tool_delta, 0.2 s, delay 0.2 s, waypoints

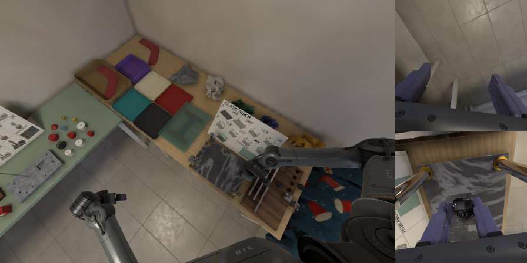R 254 858 106, -5 100 3, -54 -1 -84, 40. L -420 823 -37, 0 100 0, -96 0 -30, 94. Base. Head -17 68. Camera 1027, 0 92 38, 100 0 0

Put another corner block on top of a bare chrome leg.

R395461478500506501488 L500500500 B500500500 E502500
